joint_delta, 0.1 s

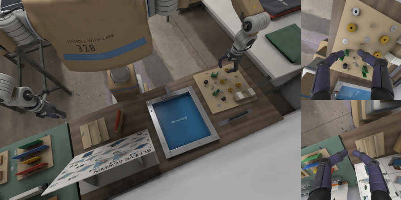R joints 93 55 -98 138 -85 -4 94, 260 -310 162, 0 0 -100, 20 98 0, 11, tips 0 -16 146, 0 12 147. L joints 90 105 -114 95 -66 -2 -70, 141 623 82, 0 -1 -100, 86 51 -1, 34, tips 0 26 146, 0 -25 147. Torso joints 631. Base. Camera 582 132 836, -42 2 -91, 20 98 -7

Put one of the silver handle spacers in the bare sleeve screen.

R500500500500500500500492t500505500i500499500 L479483465370557561478499t500500500i500500500 B500500500
